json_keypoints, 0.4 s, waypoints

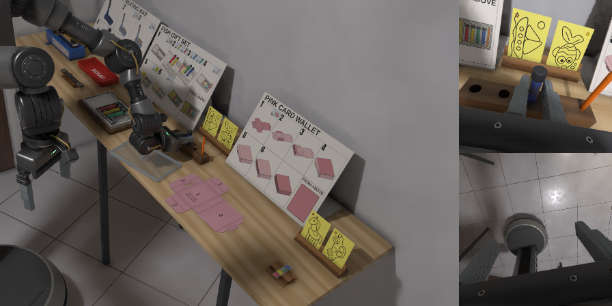R 578 -257 431, 0 0 -100, 0 -100 0, 110. L 544 547 61, 45 86 -26, 89 -46 0, 19. Base. Camera 1199 -946 1226, -25 76 -60, 91 39 11
{"right": {"points": [578.1, -257.4, 551.3, 577.9, -192.4, 431.3, 578.0, -322.4, 431.3]}, "left": {"points": [490.7, 444.0, 92.7, 561.6, 537.7, 61.4, 526.9, 555.9, 61.5]}, "base": [0.0, 0.0, 0.000]}

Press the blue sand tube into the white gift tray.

{"right": {"points": [577.9, -257.3, 551.4, 577.8, -192.3, 431.4, 577.9, -322.3, 431.4]}, "left": {"points": [490.3, 443.2, 103.6, 552.7, 541.3, 72.2, 535.0, 550.5, 72.3]}}
